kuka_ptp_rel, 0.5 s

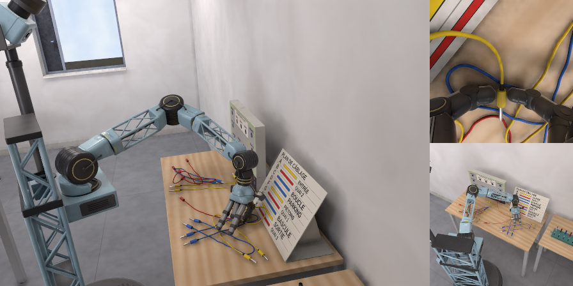R joints -13 74 -71 98 66 68 83, 621 -370 6, -15 -6 -99, -92 -35 16, 15, tips 0 -20 157, 30 124 157, 0 18 160, -30 125 157. Torso joints 470. Base. Camera -82 -1439 888, 45 81 -37, 86 -51 -7

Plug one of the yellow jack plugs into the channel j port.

GRIP(4.0)
SET_thumb({thumb_x 0.0, thumb_y 5.4, thumb_z 0.2})
SET_middle({middle_x 0.0, middle_y -6.1, middle_z -1.0})
